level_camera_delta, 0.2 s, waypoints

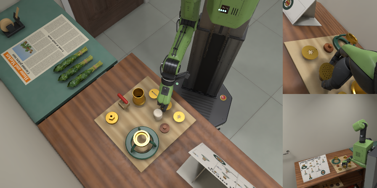R 72 1225 535, 0 100 0, -33 0 -94, 35, tips 15 12 124, 15 80 125, 6 44 68, -10 41 61. Camera 1271, -4 90 44, 100 4 0

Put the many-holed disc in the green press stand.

R499467498500500500485t500505500i500495500m500500500r500500500
